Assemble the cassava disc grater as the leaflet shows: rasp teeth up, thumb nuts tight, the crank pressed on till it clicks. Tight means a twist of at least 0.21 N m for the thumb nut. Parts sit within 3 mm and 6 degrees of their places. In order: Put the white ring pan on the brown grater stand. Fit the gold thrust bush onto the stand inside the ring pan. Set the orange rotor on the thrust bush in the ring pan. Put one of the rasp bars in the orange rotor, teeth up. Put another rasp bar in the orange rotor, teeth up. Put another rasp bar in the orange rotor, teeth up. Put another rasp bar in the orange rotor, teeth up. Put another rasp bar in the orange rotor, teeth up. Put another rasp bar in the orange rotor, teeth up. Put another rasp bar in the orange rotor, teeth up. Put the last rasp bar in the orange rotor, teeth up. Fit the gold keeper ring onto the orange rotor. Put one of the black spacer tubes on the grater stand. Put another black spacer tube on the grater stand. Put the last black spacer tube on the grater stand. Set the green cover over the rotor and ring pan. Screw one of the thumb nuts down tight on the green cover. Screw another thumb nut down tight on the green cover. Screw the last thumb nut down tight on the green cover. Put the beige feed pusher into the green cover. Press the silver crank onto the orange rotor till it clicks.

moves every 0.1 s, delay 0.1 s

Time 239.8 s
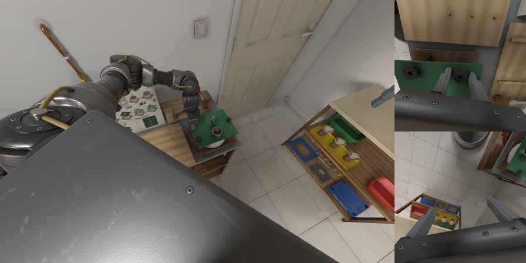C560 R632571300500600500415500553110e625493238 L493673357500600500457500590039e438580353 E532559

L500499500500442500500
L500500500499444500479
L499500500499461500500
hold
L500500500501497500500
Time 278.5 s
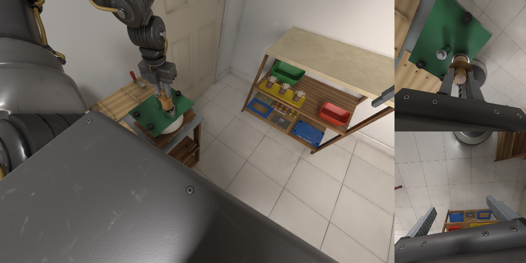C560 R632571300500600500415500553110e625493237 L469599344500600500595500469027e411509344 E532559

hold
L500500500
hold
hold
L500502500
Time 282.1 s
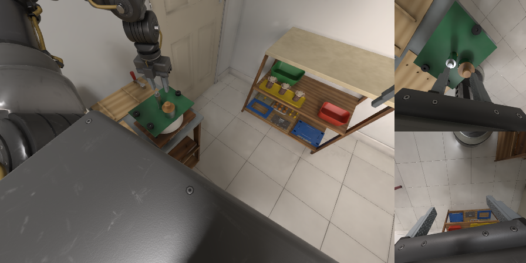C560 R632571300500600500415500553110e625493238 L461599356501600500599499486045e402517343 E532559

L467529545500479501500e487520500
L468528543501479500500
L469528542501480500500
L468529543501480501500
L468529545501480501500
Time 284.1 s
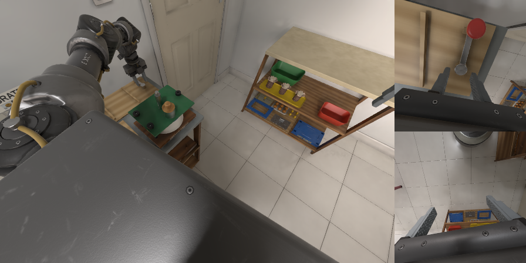C560 R632571300500600500415500553110e625493238 L417645416500600500566500575045e425555357 E532559

L499511503
L500513502
L500514500
L500513500
L500510500500500500476
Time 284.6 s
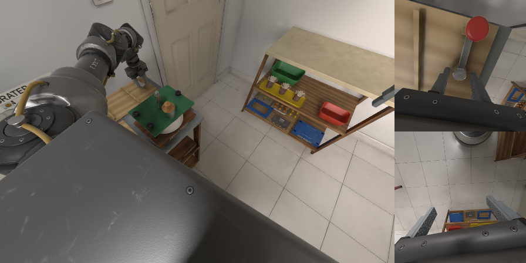C560 R632571300500600500415500553110e625493238 L417652417500600500566500575045e430563357 E532559

L500505500
hold
L500500500
L500498500
L500488500
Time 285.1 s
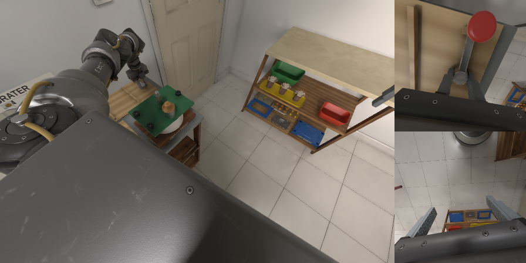C560 R632571300500600500415500553110e625493238 L417654417500600500566500575030e430564357 E532559

L500475500
L503462496
L507455490
L512456479
L518461470
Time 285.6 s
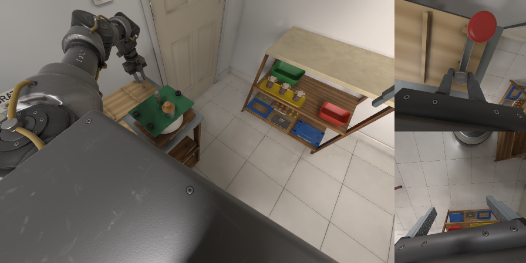C560 R632571300500600500415500553110e625493238 L418637414500600500565500576030e416546354 E532559

L523466463
L527471459e467479482
L529472456e473479483
L530472455e482481487
L530473455e488483490
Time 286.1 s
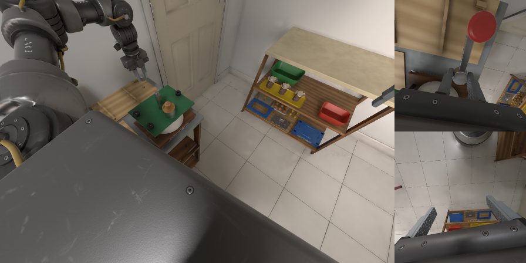C560 R632571300500600500415500553110e625493238 L432620394500600501566499575030e398535344 E532559

L531473455e493480492
L530474455e498478494
L530473456e503477496
L529473455e505478497
L528474455e508474497
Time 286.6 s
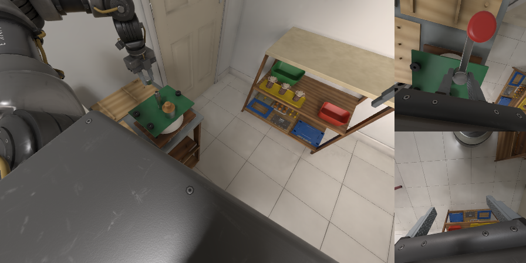C560 R632571300500600500415500553110e625493238 L448605370500600501566499575030e397524341 E532559

L523478461e510476498
L518484471e509483500
L512495481
L506505490
L502506496
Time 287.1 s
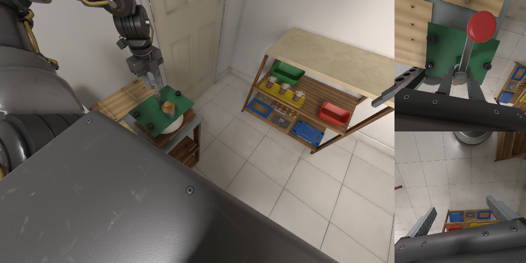C560 R632571300500600500415500553110e625493238 L458598355500600500566500575030e400517341 E532559

hold
hold
hold
hold
L500503501
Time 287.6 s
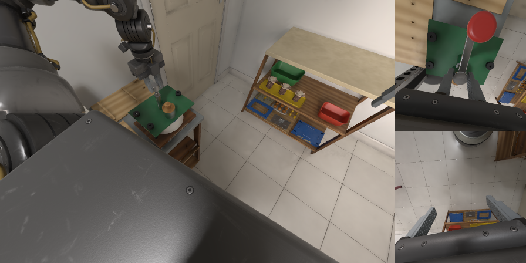C560 R632571300500600500415500553110e625493238 L458599354500600500566500575030e400517341 E532559

L500507501
L500509501
L500508500
L500506500
L500505500
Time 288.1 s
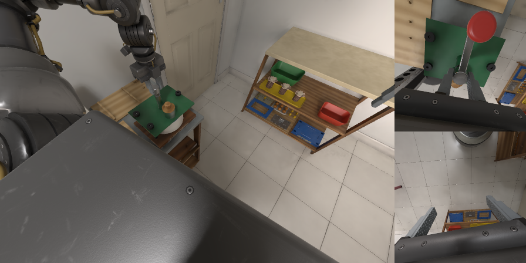C560 R632571300500600500415500553110e625493238 L458603354500600499566500575030e401519342 E532559

L500503499
hold
hold
L500501500
L500503500
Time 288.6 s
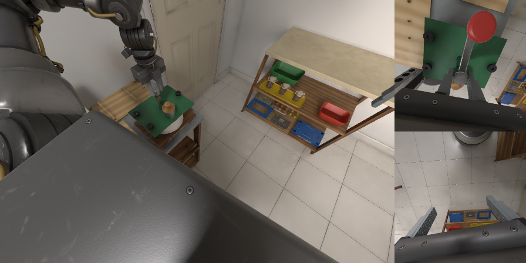C560 R632571300500600500415500553110e625493238 L458605354500600499566500575030e401520343 E532559

L500504500
L500504500
L500504500
L500504500
L500503500
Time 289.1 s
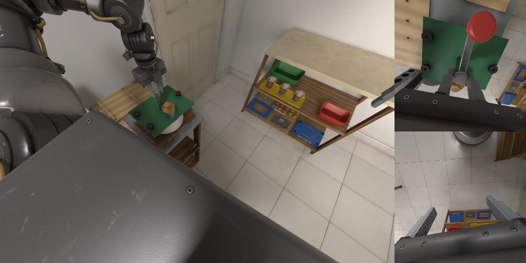C560 R632571300500600500415500553110e625493238 L458607354500600500566500575030e401521343 E532559

hold
hold
L500500500
L500498500
hold
hold
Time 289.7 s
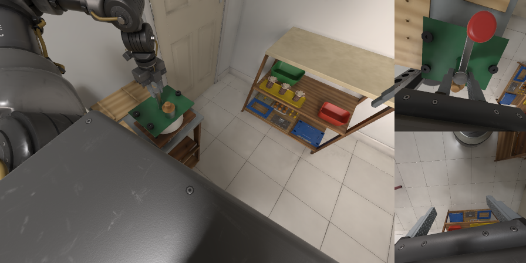C560 R632571300500600500415500553110e625493238 L458607354500600499566500575030e401521343 E532559

hold
hold
hold
L500498500500500500520
hold
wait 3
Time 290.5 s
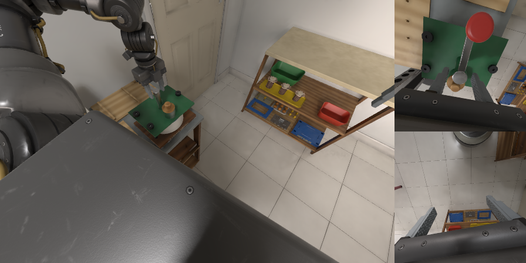C560 R632571300500600500415500553110e625493238 L458606354500600499566500575050e401521343 E532559

hold
L500494500
L500481500
L500467500e499480491
L500455499e500468486
L499452496500500500520e498469484
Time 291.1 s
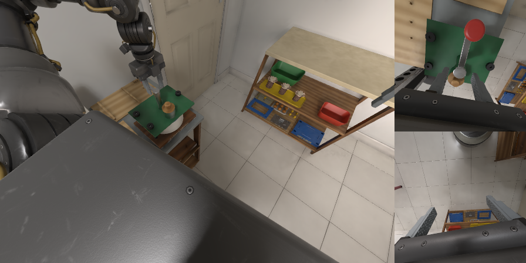C560 R632571300500600500415500553110e625493238 L458596354500600499566500575050e400512339 E532559

L495460490e495474483
L489473480e488482481
L483484468e479494481
L481492465e477503483
L484495470e482503486
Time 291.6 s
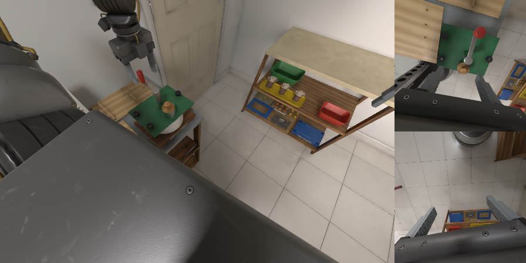C560 R632571300500600500415500553110e625493238 L453580344501600500566500575070e392506329 E532559

L490498480e489502491
L497500491
hold
hold
hold
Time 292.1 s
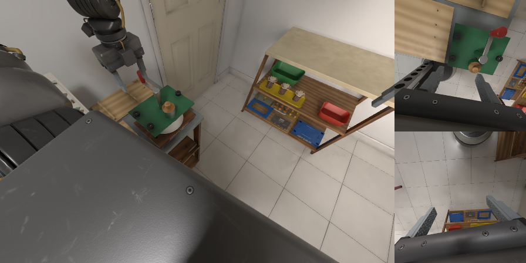C560 R632571300500600500415500553110e625493238 L450579337500600500566500575070e389506327 E532559

hold
hold
hold
hold
hold
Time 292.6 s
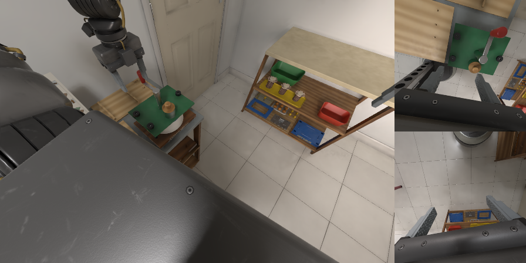C560 R632571300500600500415500553110e625493238 L450579337500600499566500575070e389506327 E532559

hold
hold
hold
hold
hold
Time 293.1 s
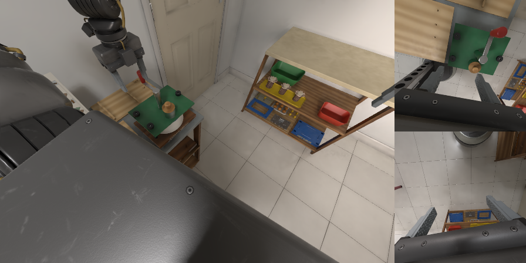C560 R632571300500600500415500553110e625493238 L450579337500600499566500575070e389506327 E532559

hold
hold
hold
hold
hold
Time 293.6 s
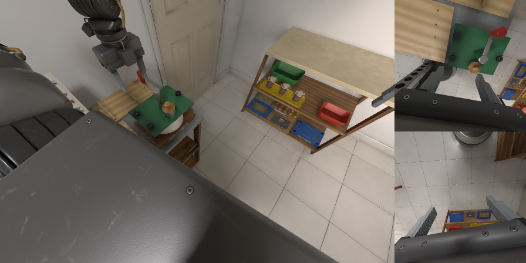C560 R632571300500600500415500553110e625493238 L450579337500600499566500575070e389506327 E532559

done
